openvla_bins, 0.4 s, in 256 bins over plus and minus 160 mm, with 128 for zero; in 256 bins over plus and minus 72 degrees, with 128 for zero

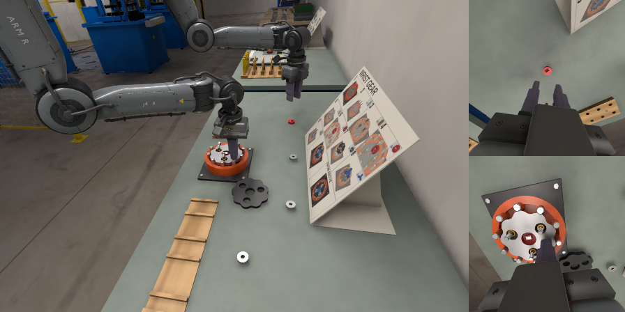R -1 -7 758, 8 80 59, 98 5 -19, 0. L 235 -238 944, 8 80 60, -82 39 -42, 30. Base. Camera 506, -7 -80 -59

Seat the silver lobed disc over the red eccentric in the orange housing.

128 129 127 128 130 129 1 128 128 128 128 128 128 83 128 128 128
